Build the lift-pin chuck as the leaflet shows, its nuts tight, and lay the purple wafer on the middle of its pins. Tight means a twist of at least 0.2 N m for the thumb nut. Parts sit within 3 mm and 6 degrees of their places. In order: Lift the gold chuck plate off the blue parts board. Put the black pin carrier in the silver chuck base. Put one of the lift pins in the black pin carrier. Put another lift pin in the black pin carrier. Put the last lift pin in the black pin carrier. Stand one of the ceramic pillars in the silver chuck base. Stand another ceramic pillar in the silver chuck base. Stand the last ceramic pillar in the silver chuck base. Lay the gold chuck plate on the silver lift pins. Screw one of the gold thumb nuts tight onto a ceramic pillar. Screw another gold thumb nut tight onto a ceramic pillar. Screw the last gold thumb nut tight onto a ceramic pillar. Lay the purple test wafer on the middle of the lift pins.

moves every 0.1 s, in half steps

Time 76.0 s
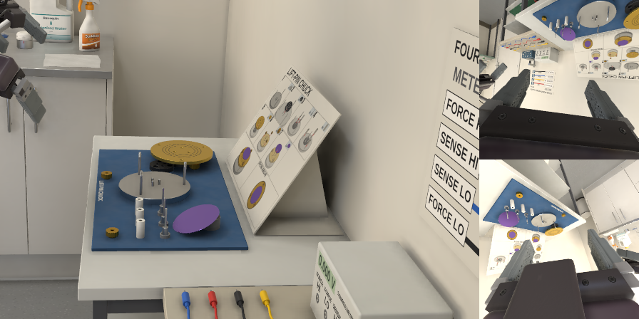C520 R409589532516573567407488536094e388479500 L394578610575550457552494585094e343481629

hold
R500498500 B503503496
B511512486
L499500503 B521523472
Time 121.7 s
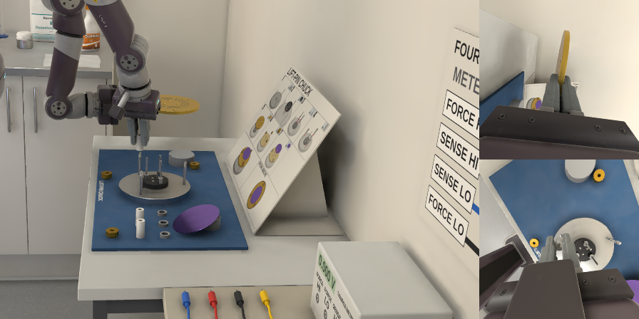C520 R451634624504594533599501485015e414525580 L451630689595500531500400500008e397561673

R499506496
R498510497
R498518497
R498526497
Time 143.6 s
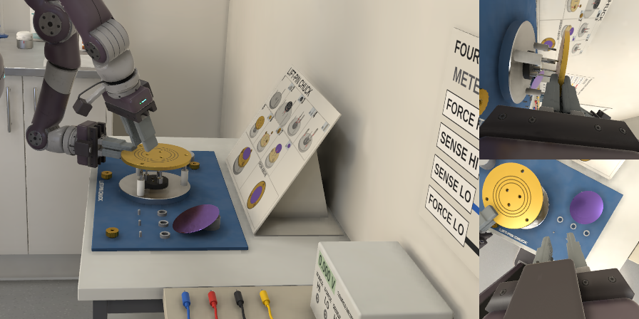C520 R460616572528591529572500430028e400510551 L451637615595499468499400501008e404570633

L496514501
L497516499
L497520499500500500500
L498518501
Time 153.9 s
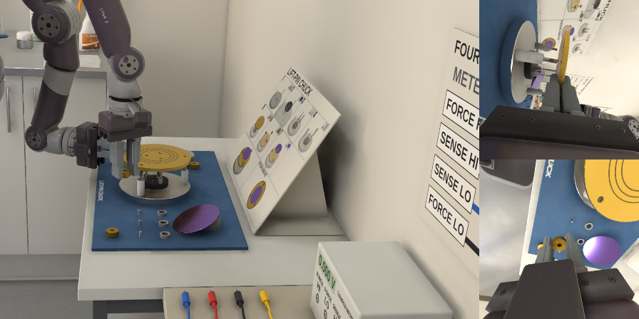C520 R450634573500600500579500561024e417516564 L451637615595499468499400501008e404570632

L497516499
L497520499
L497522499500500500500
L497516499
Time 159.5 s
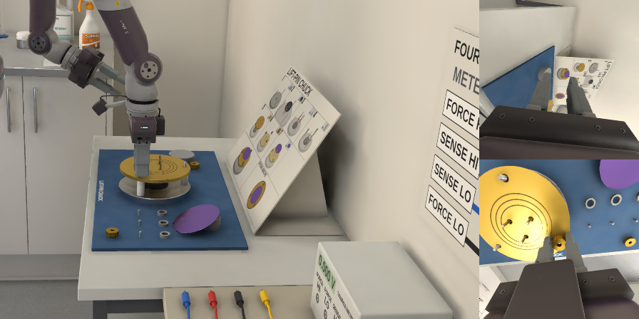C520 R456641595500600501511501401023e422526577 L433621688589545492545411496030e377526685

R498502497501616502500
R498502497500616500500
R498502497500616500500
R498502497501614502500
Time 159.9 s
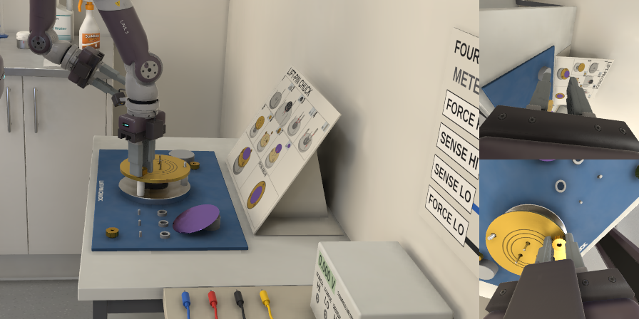C520 R456641595500600500433500426023e422526577 L433621688589545492545411496030e377526685

R498502497501614502500
R498502497501616502500
R498502497500616500500
R498502497500616500500
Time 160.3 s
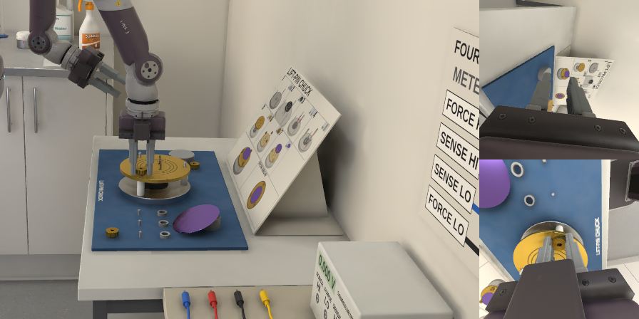C520 R456641595500600500400500490023e422526577 L433621688589545492545411496030e377526685

R498502497501616502500
R498502497501616502500
R498502497501608502500
R498502497501568502500
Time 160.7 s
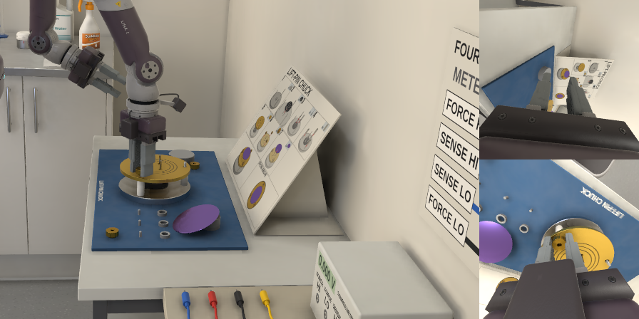C520 R456641595499600500430499571023e422526577 L433621688589545492545411496030e377526685

R498502497500526500500
hold
hold
R498500497500452500511
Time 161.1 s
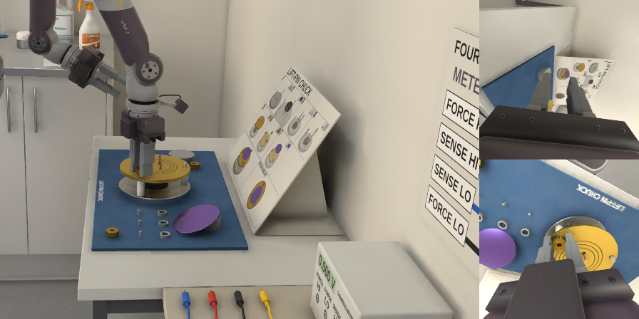C520 R456641595499600500433499575023e422526577 L433621688589545492545411496030e377526685

R497500495498402501500
R498498497497382499500
R499496498500380500500
R498498497500380500500
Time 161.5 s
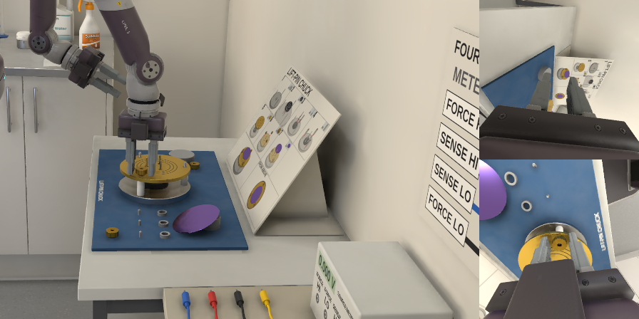C520 R456641595499600499400499505034e422526577 L433621688589545492545411496030e377526685

R498500497500380500500 L498498497
R499498498500380500500
R499498498501380502500
R498498497501380502500
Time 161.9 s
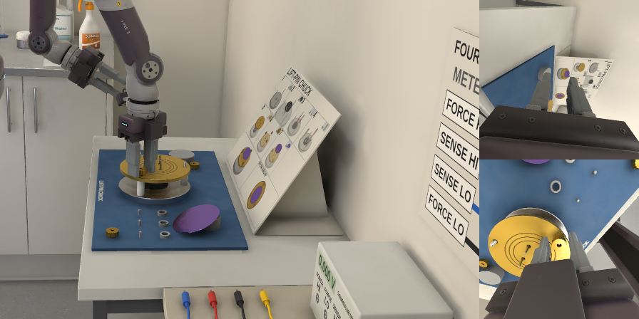C520 R456641594499600500442499419034e422526577 L433621688589545492545411496030e377526685

R498498497500380500500
R499498498500380500500
R497500499500380500500
R499500498500380500500
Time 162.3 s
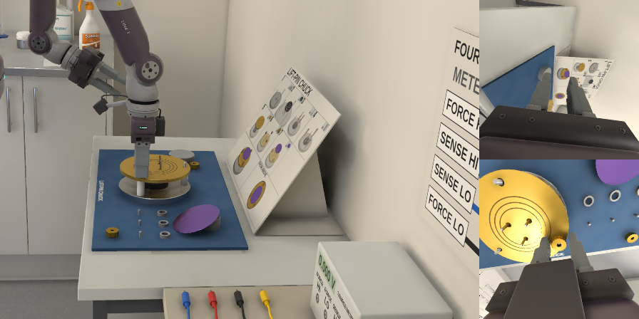C520 R456641595499600500526500404034e422526577 L433621688589545492545411496030e377526685

R498498497500380500500
R498498497500380500500
R499498498500380500500
R499498498500380500500
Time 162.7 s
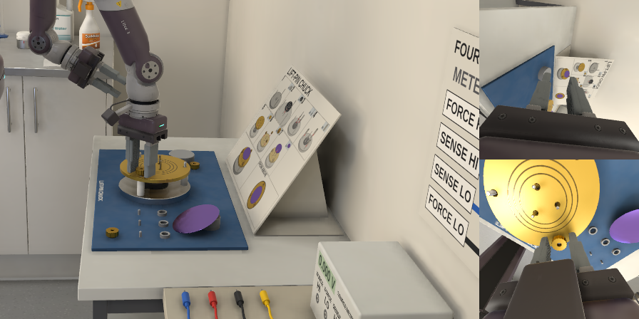C520 R456641594499600500591501460034e422526577 L433621688589545492545411496030e377526685

R499498498500380500500
R498498497500380500500
R498498497500380500500
R499498498500380500500
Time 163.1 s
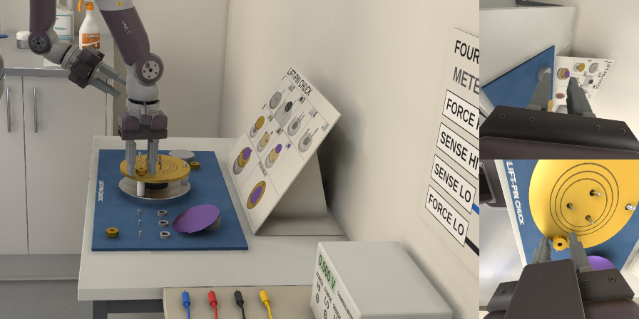C520 R456641594499600499589501545034e422526577 L433621688589545492545411496030e377526685

R499500498500380500500
R499500498500380500500
R499498498502380499500
R499498498502380499500
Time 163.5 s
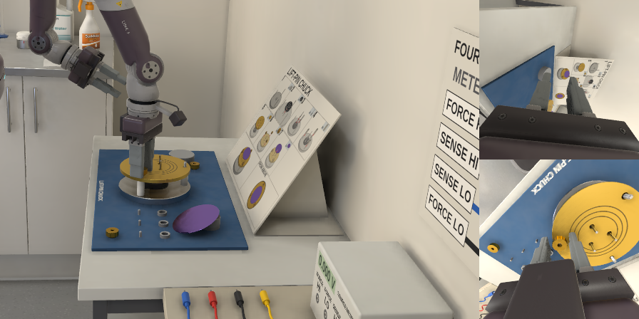C520 R456641595499600499532501595034e422526577 L433621688589545492545411496030e377526685

R498498497500388500500
R498498497500428500500
hold
hold
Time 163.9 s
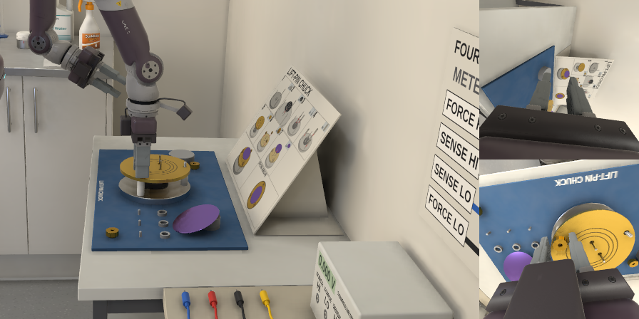C520 R456641594499600499478500598034e422526577 L433621688589545492545411496030e377526685

hold
R499498498500550500466
R500496500500598500500
R500498500500620500500
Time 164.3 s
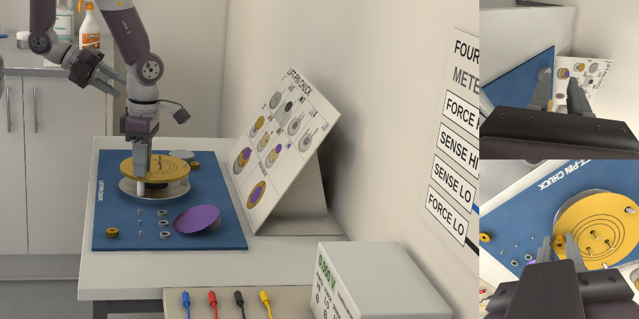C520 R456641595499600499524501597023e422526577 L433621688589545492545411496030e377526685

R499498498500622500500
R499498498499620498500
R499498498499620498500
R499498498500620500500
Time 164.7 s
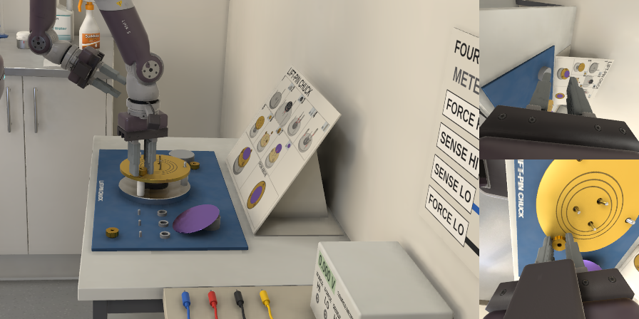C520 R456641595499600499591501542023e422526577 L433621688589545492545411496030e377526685

R499498498502622499500
R498498497502622499500
R498498497502622499500
R498498497500620500500
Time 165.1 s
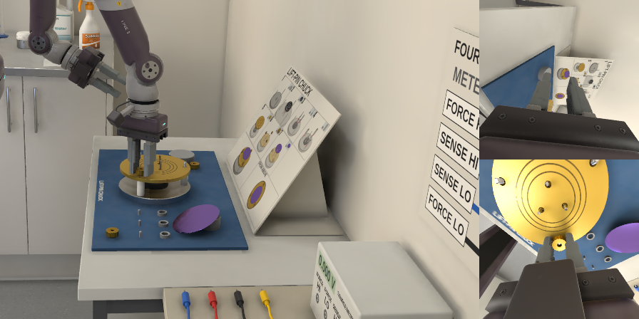C520 R456641595499600500589500455023e422526577 L433621688589545492545411496030e377526685

R498498497500620500500
R498498497500620500500
R498498497500622500500
R498498497500622500500
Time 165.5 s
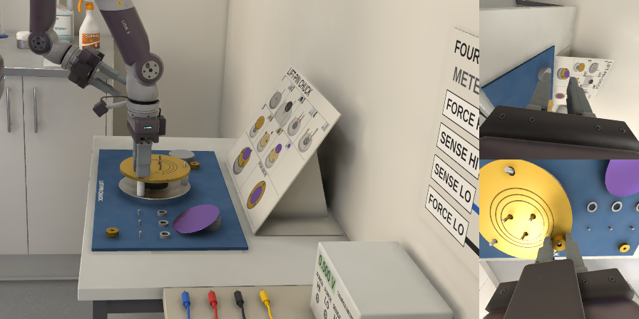C520 R456641595499600499532500405023e422526577 L433621688589545492545411496030e377526685

R499498498500620500500
R499498498500620500500
R499498498500620500500
R499498498500620500500
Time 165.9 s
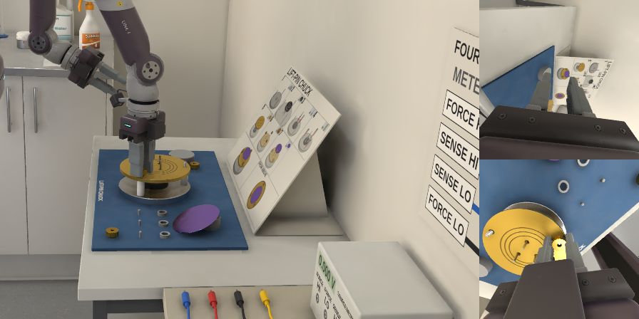C520 R456641595499600499438499422023e422526577 L433621688589545492545411496030e377526685

R498498497500622500500
R498498497500622500500
R499498498500620500500
R499498498500620500500
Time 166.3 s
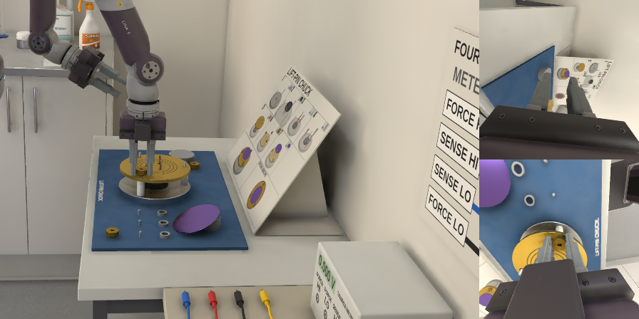C520 R456641595499600500400499500023e422526577 L433621688589545492545411496030e377526685

R499498498499622498500
R499498498499622498500
R499498498500612500500
R499498498502570499500
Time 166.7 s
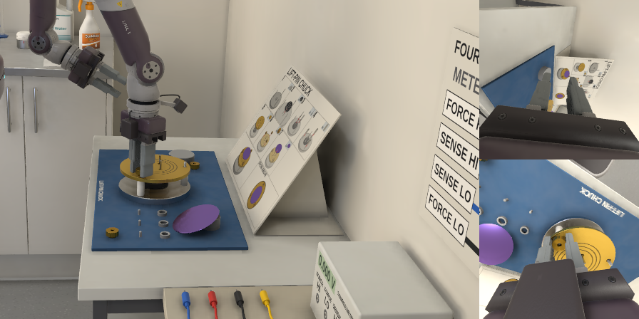C520 R456641595499600499432500574023e422526577 L433621688589545492545411496030e377526685

R499498498501526497500
hold
R499498498500500500500
hold
hold
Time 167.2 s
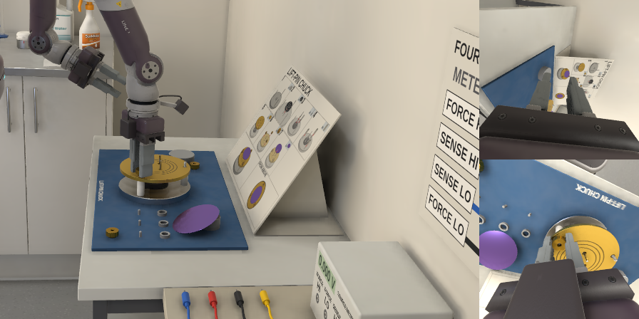C520 R456641595499600500436500577023e422526577 L433621688589545492545411496030e377526685

R499496498500450500511
R498496497500400500500
R498496497500380500500
R498498497500380500500
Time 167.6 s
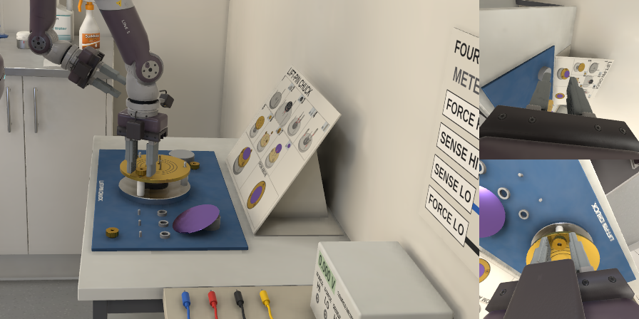C520 R456641595499600500402499518034e422525577 L433621688589545492545411496030e377526685

R499500498500380500500
R499500498500378500500
R499498498500378500500
R498498497500380500500
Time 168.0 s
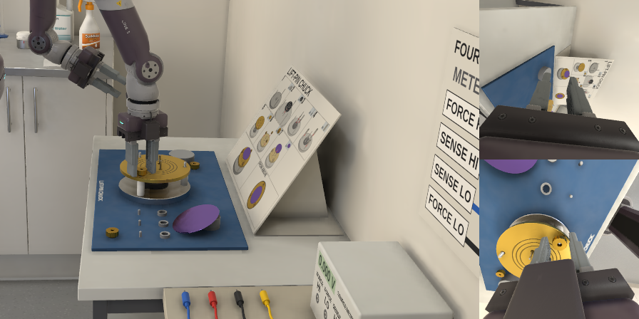C520 R456641595500600500424499435034e422525577 L433621688589545492545411496030e377526685

R498498497500380500500
R498498497500378500500
R499498498498378501500
R499498498498380501500
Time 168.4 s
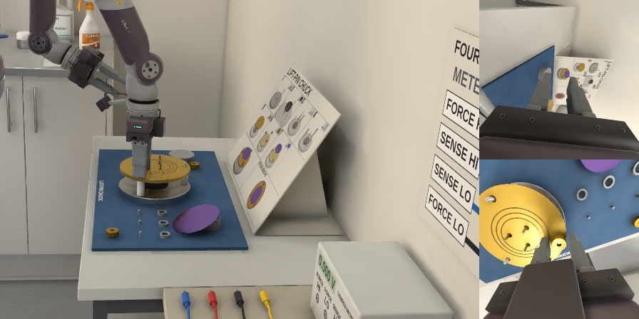C520 R456641595499600499503499400034e422525577 L433621688589545492545411496030e377526685

R499500498500380500500
R498500497500378500500
R498498497500378500500
R499498498500380500500
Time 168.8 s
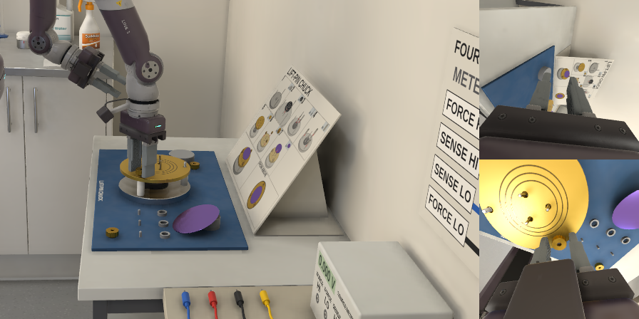C520 R456641595499600500580500440034e422525577 L433621688589545492545411496030e377526685

R499498498500380500500
R499498498500378500500
R498498497500378500500
R498500497500380500500
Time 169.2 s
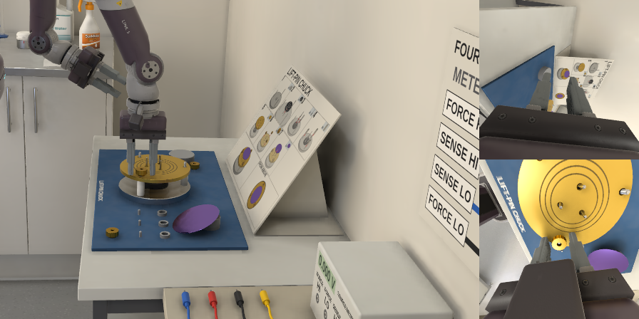C520 R456641595499600500599501514034e422525577 L433621688589545492545411496030e377526685

R499498498500380500500
R499498498500378500500
R499498498500378500500
R498500497500380500500
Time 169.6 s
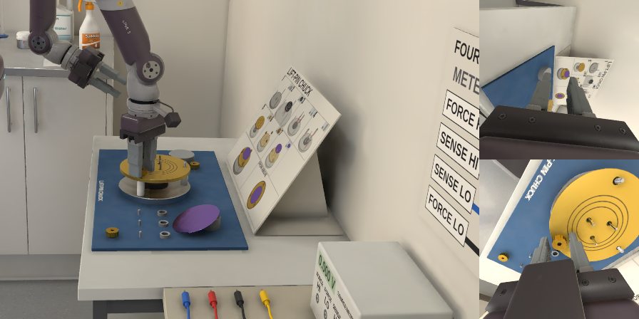C520 R456641595499600499551501586034e423526577 L433621688589545492545411496030e377526685

R498498497500380500500
R499498498500388500500
R499498498502428499500
R499500498502474499500
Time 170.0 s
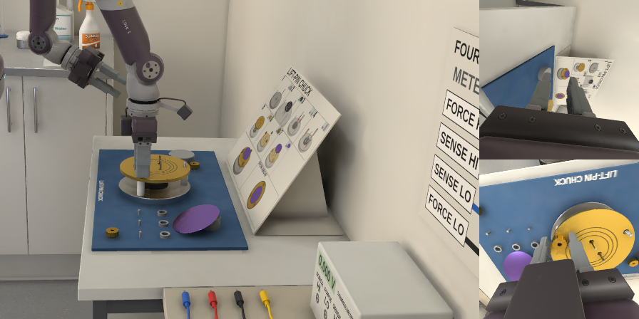C520 R456641595499600500477500597034e422525577 L433621688589545492545411496030e377526685

R498498497500496500500
hold
hold
R499500498500550500466
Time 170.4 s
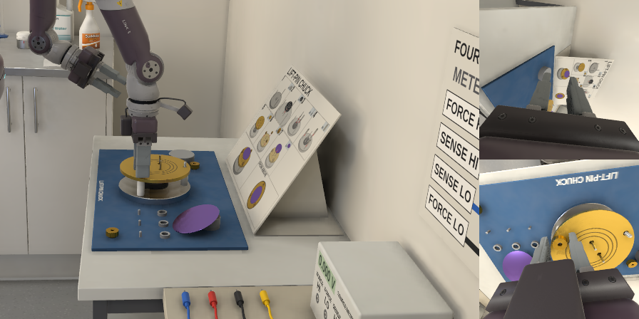C520 R456641594499600499480501598034e422525577 L433621688589545492545411496030e377526685

R499500498502600499500
R499500498500620500500
R499500498500622500500
R499500498500622500500
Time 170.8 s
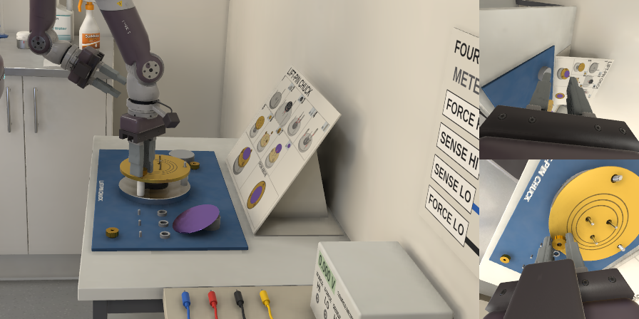C520 R456641595499600499563501578024e423526577 L433621688589545492545411496030e377526685

R499498498500620500500
R499498498500620500500
R499500498500622500500
R499500498499622498500
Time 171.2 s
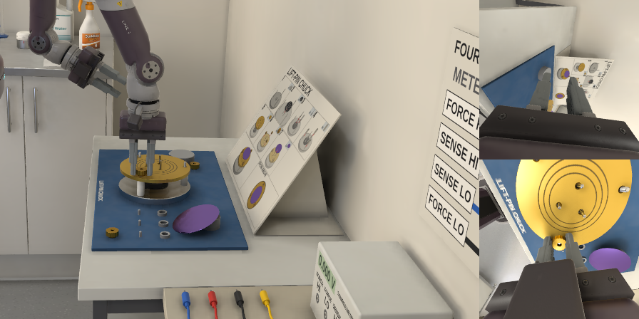C520 R456641595499600500600501500024e423526577 L433621688589545492545411496030e377526685

R499500498499622498500
R499500498502620499500
R499500498502620499500
R499500498500622500500
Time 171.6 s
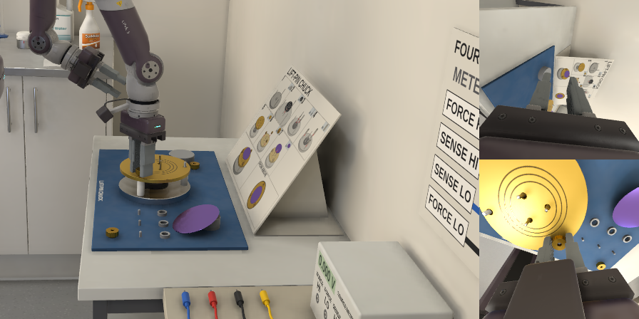C520 R456641595499600499563500422024e423526577 L433621688589545492545411496030e377526685

R499498498500622500500
R499498498500622500500
R499500498500622500500
R499500498499620498500
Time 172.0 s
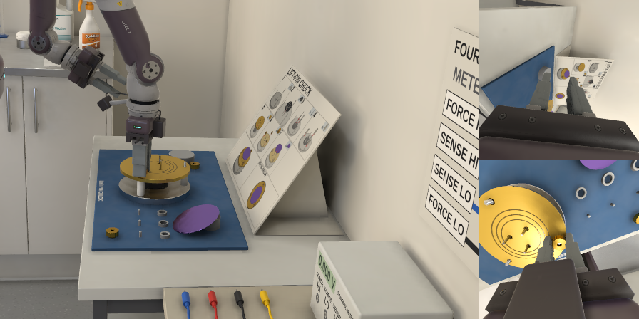C520 R456641595499600500488499401024e423526577 L433621688589545492545411496030e377526685

R499500498499620498500
R499498498502620499500
R499498498502622499500
R499498498502622499500
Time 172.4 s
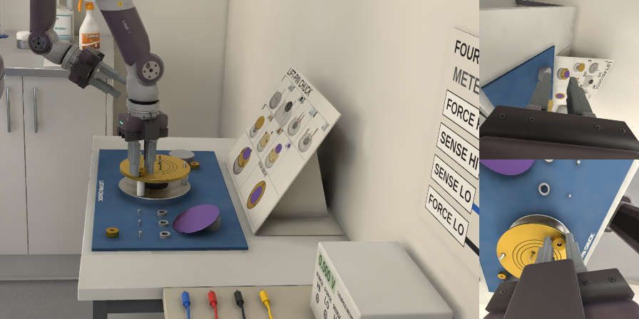C520 R456641595499600499416499446024e423526577 L433621688589545492545411496030e377526685

R499498498500622500500
R498498497499620498500
R498500497499620498500
R498500497500620500500
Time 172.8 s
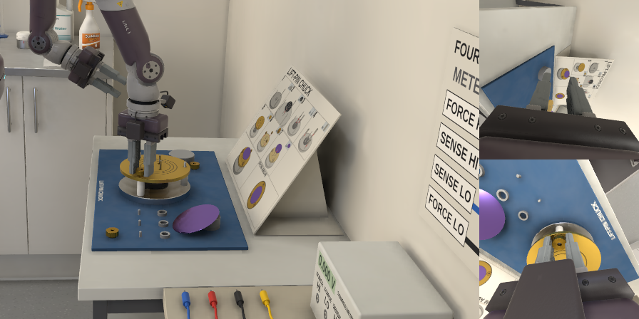C520 R456641595499600499405499532024e423526577 L433621688589545492545411496030e377526685

R498500497502614499500
R498500497499572498500
R498498497500526500500
R498498497500504500500
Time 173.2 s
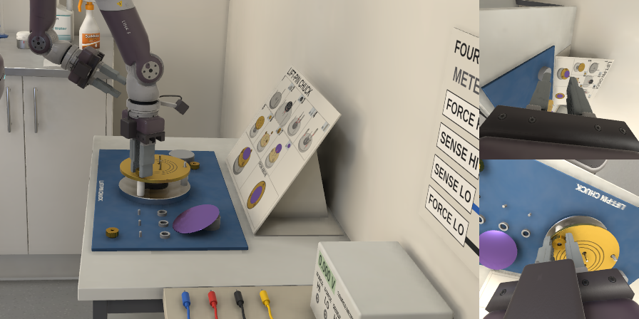C520 R456641595499600500436500577024e423526577 L433621688589545492545411496030e377526685

hold
hold
R498498497500450500511
R498498497500400500500
R499498498500380500500
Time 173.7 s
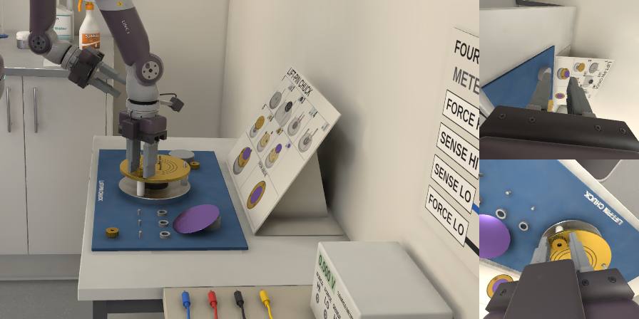C520 R456641594499600499419500559035e423526577 L433621688589545492545411496030e377526685

R499498498500380500500
R499498498500378500500
R499498498500378500500
R499500498500378500500
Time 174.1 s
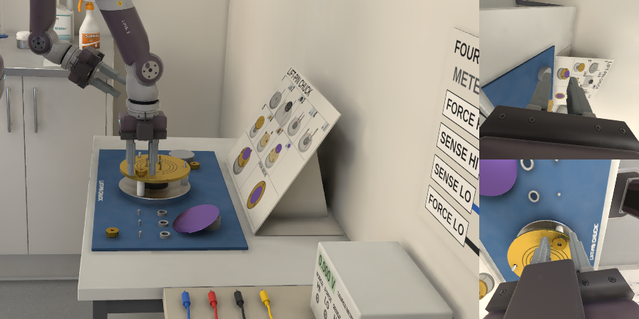C520 R456641595500600499407499463035e422525577 L433621688589545492545411496030e377526685

R498500497500380500500
R498498497500380500500
R499498498500378500500
R499498498498378501500
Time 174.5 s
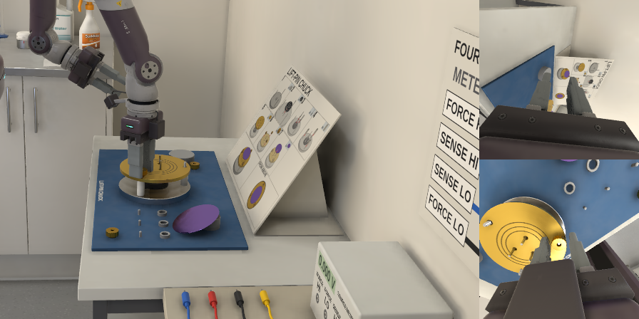C520 R456641594500600500460499409035e422525577 L433621688589545492545411496030e377526685

R499498498498380501500
R499498498501380502500
R498498497501378502500
R498500497500378500500
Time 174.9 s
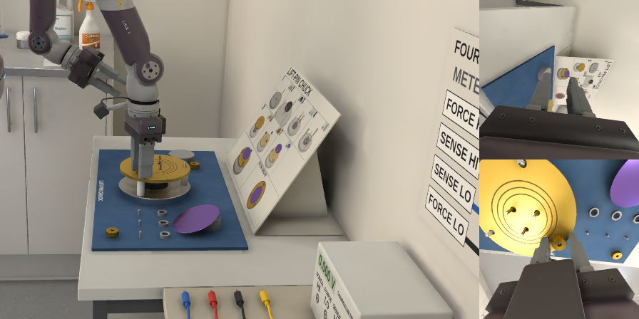C520 R456641595499600500546500411035e423525577 L433621688589545492545411496030e377526685

R498500497500380500500
R499498498500380500500
R499498498500380500500
R499498498500380500500
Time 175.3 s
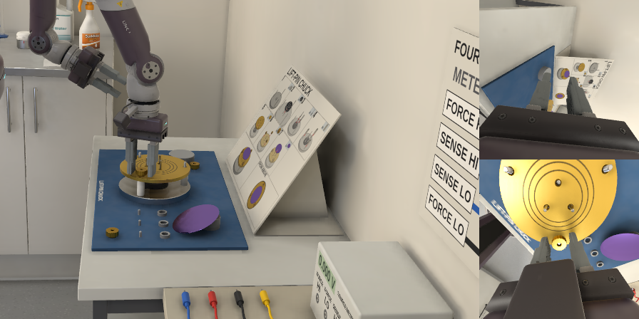C520 R456641595499600500600501492035e423526577 L433621688589545492545411496030e377526685

R499498498500378500500
R499498498500378500500
R498498497500378500500
R498498497502380499500
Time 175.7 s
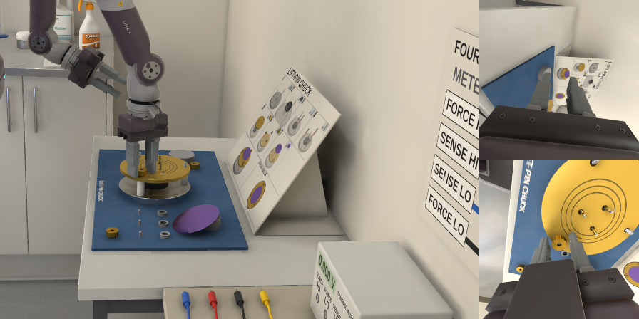C520 R456641595499600499568501573035e423526577 L433621688589545492545411496030e377526685

R498498497502380499500
R499500498500380500500
R499500498500388500500
R499498498500428500500
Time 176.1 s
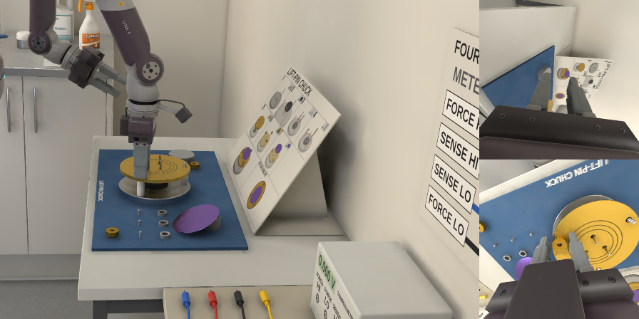C520 R456641595499600499489501599035e423526577 L433621688589545492545411496030e377526685

hold
R496498498500496500500
hold
R499498498502508499465
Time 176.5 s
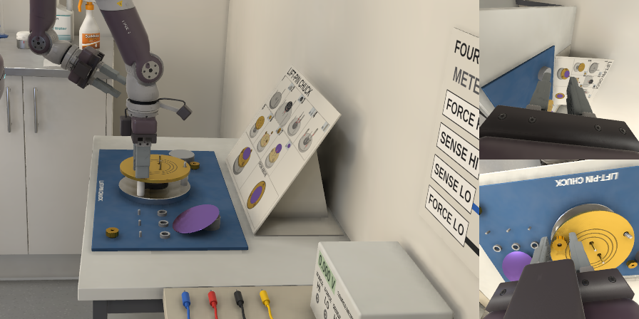C520 R456641595499600499477501597035e423525577 L433621688589545492545411496030e377526685

R499498498502550499500
R498500497500596500500
R498500497500618500500
R498500497500620500500
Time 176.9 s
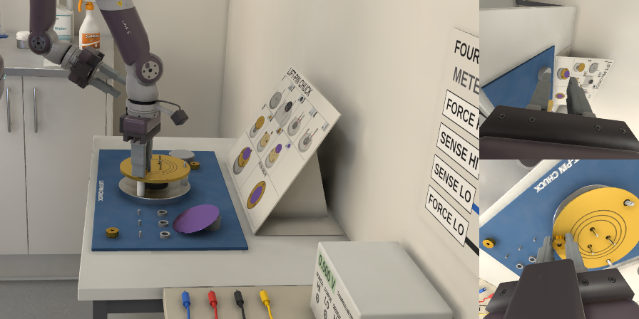C520 R456641595499600500534501594023e423525577 L433621688589545492545411496030e377526685

R498500497500620500500
R498500497500622500500
R498500497500622500500
R498500497500620500500
